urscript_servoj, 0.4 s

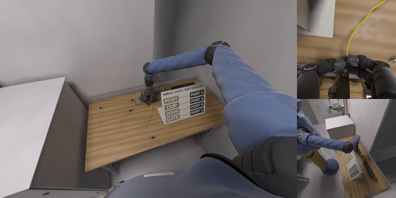R joints 87 33 -113 90 -67 -1 51, 781 -209 58, -5 -1 -100, -10 100 0, 3, tips 0 -15 158, 15 10 160, -15 13 160. Torso joints 885. Base. Head -15 48. Camera 135 -27 849, 64 -17 -75, -26 -97 0
servoj([1.5147, 0.5750, -1.9696, 1.5685, -1.1753, -0.0122, 0.8987])
rq_move(249)
set_thumb([0.000, -0.015, 0.158])
set_index([0.015, 0.010, 0.160])
set_middle([-0.015, 0.013, 0.160])
set_torso([0.885])
set_base([0.000, 0.000, 0.0000])
set_head([-0.2616, 0.8388])

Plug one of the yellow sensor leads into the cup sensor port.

servoj([1.5144, 0.5639, -1.9671, 1.5394, -1.1777, -0.0016, 0.8827])
rq_move(255)
set_thumb([0.000, -0.001, 0.150])
set_index([0.015, -0.001, 0.154])
set_middle([-0.015, 0.001, 0.154])
